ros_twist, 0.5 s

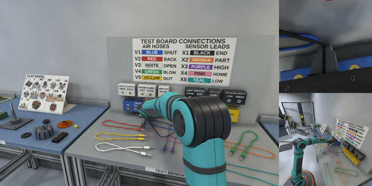R 883 253 18, 76 -1 -64, 1 100 0, 3. Base. Camera -167 163 563, 93 14 -33, 14 -99 -1

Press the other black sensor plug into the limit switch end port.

twist: {linear: {x: -0.064, y: 0.038, z: 0.010}, angular: {x: 0.01, y: 0.00, z: 0.24}}
gripper: {position: 0.000}
cmd_vel: {linear: {x: 0.000, y: 0.000}, angular: {z: 0.000}}
